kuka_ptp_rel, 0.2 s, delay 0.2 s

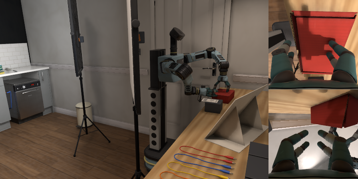R joints 97 44 -146 136 -43 -73 37, 443 -80 918, 87 48 -12, -48 88 1, 24, tips 19 -20 131, 19 20 131, -19 19 131, -19 -19 131. L joints 107 30 -115 98 -76 73 57, 468 104 901, -2 0 -100, 100 -9 -2, 97, tips 19 48 131, 19 -65 131, -19 -65 131, -19 47 131. Torso joints 654. Base. Camera 710 -1805 1392, -50 83 -25, 86 51 -4

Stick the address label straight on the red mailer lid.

R: PTP_REL {A1 -0.01, A2 -0.03, A3 0.02, A4 -0.05, A5 0.03, A6 0.03, A7 0.02}
R: GRIP(23.9)
L: PTP_REL {A1 -0.32, A2 -0.11, A3 -0.10, A4 -0.09, A5 -0.24, A6 -0.25, A7 0.06}
